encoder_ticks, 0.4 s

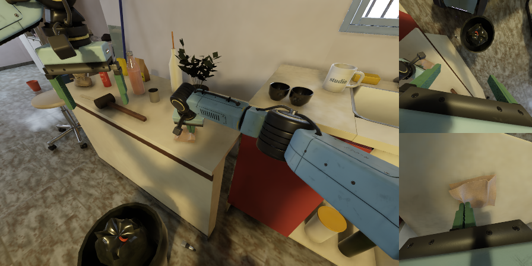R joints 73 7 -75 54 48 -81 67, 639 -91 791, 36 -14 -92, 36 93 0, 2. L joints 99 28 -75 82 -84 110 -124, 492 152 1032, 0 0 -100, 0 100 0, 110. Torso joints 179. Camera 104 -17 1221, 75 -15 -64, -20 -98 0
2883,2128,1193,2658,2598,1126,2814,2,3180,2369,1195,2982,1091,3304,638,110,179

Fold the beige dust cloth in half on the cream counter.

2879,2125,1192,2651,2595,1132,2814,0,3180,2369,1195,2982,1091,3304,638,110,179
